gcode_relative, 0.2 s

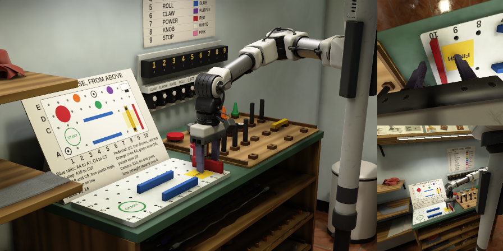R 478 332 31, -1 0 -100, -43 90 1, 62. Base. Camera -830 1109 568, 85 -46 -27, -48 -88 1

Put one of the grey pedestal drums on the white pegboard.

G91 G1 X0.1 Y-0.1 Z21.9
